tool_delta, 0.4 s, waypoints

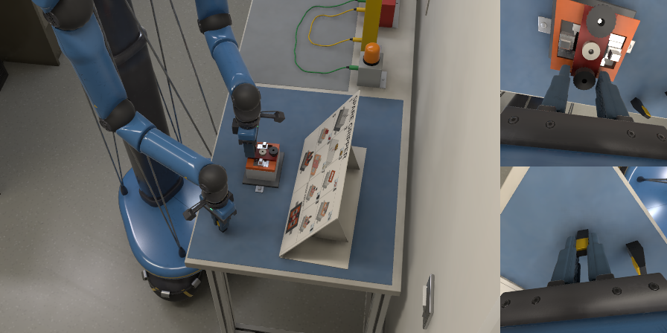R -177 1640 957, 0 100 0, -72 0 70, 16. L -90 1578 1173, 0 100 -1, -13 -1 -99, 36. Base. Camera 1682, -5 82 57, 100 6 0

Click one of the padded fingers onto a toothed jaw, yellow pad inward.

R489503476500500498485 L504492478500500497500 B500500500
